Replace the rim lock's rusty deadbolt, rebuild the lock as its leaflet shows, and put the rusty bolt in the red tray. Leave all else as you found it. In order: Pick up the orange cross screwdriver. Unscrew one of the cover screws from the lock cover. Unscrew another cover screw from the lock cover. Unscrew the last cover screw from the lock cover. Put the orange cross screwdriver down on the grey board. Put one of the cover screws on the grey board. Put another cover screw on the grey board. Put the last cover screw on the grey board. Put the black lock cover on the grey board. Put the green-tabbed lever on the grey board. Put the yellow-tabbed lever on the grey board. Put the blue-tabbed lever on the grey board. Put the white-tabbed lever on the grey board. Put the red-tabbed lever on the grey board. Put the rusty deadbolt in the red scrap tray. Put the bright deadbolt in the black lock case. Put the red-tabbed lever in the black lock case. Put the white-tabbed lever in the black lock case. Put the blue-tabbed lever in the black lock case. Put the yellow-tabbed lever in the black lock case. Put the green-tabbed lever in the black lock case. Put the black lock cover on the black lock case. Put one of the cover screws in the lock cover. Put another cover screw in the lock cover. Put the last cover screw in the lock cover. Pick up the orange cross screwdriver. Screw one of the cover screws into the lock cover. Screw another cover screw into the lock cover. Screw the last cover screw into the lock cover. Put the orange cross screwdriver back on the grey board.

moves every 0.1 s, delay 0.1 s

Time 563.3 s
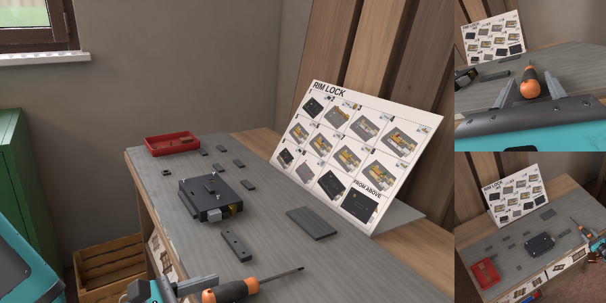C524 R499610352590505543543500410058

hold
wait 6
R500499501500500500503
R502499501500500500494
R505499502
R507500503500500500490
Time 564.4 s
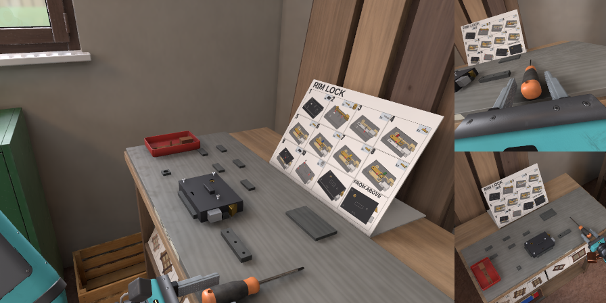C524 R499610352590505543543500410058

R508500504
R507501504
R506500504
R505500503
hold
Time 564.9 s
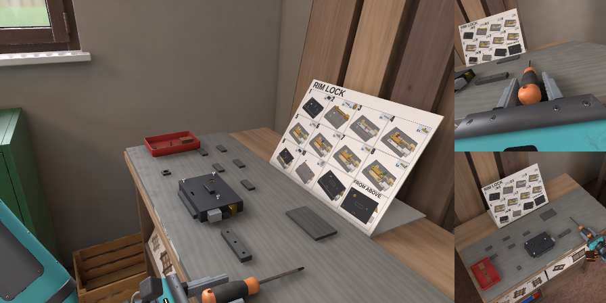C524 R503610353590506543543500410048

R501499501500500500503
R499498500
R499498500500500500460
R499498500500500499460
R499498500500500499460
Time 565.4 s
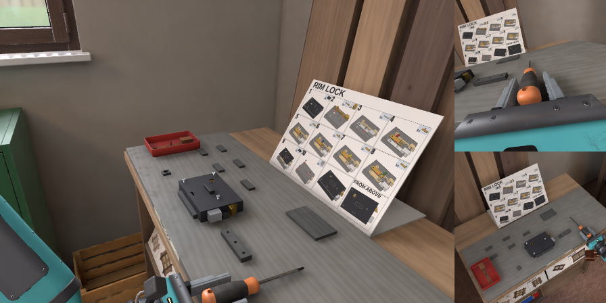C524 R504611354590506543543500410043

R499498501500500500490
R499498501500500500490
R499498501500500500490
R499499500
hold
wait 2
